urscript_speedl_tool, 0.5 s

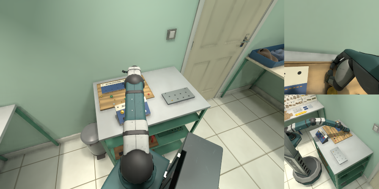R -93 745 919, -28 96 9, 30 0 95, 0, tips 18 35 106, 19 56 108, 6 43 66. Base. Head -60 46. Camera 748, 0 72 70, 100 0 0

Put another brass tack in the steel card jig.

speedl(in_tool([-0.017, -0.013, -0.079, -0.01, 0.00, 0.04]), a=5)
rq_move(255)
set_thumb([0.000, 0.000, 0.000])
set_index([0.000, 0.000, 0.002])
set_middle([0.000, 0.002, 0.001])
set_base([0.000, 0.000, 0.000])
set_head([0.00, 0.00])
